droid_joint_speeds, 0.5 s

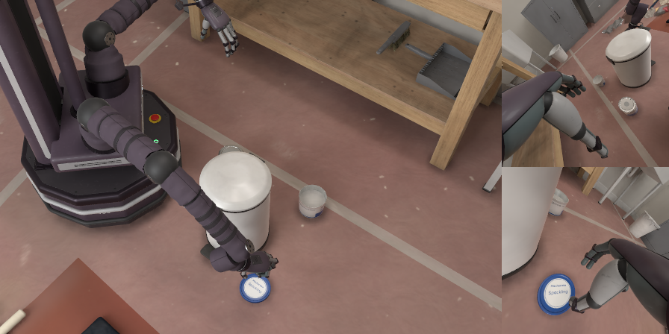R joints 49 60 0 63 44 35 -103, 536 -602 141, 4 2 -100, 96 26 4, 69, tips 15 0 140, 24 84 141, 6 84 141, -9 32 70, -22 31 62. L joints 52 73 113 109 98 -86 -172, 480 101 573, 0 0 -100, -64 76 0, 114, tips 15 25 137, 21 -109 141, 4 -109 140, -13 -110 136, -28 -111 118. Torso joints 5. Camera 401 -1476 1931, 8 59 -80, 99 -13 0

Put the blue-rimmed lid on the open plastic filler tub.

[0.02, 0.05, 0.02, -0.03, 0.01, -0.05, -0.01, 0.39, 0.000, 0.000, 0.000, 0.000, 0.000, 0.000, 0.000, 0.000, 0.000, 0.000, 0.000, 0.000, 0.000, 0.000, 0.000, 0.00, 0.00, 0.00, 0.00, 0.00, 0.00, 0.00, 0.00, 0.000, 0.000, 0.000, 0.000, 0.000, 0.000, 0.000, 0.000, 0.000, 0.000, 0.000, 0.000, 0.000, 0.000, 0.000, 0.000]
